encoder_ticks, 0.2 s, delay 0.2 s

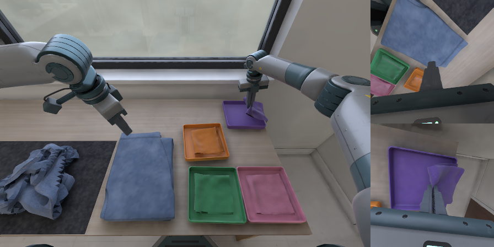R joints 81 30 -91 57 -103 86 29, 767 -354 79, -1 -18 -98, -1 -98 18, 4. L joints 96 52 -84 138 94 -87 43, 449 192 258, 13 -12 -98, 69 72 0, 0. Torso joints 733. Base. Head 0 49. Camera 134 0 655, 66 0 -75, 0 -100 0
2975,2392,1010,2692,881,3030,2372,4,3138,2637,1098,3614,3113,1057,2532,0,733,0,0,2048,2048,2603

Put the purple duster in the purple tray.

2967,2330,970,2685,830,3049,2440,1,3138,2637,1098,3614,3113,1057,2532,0,733,0,0,2048,2047,2603
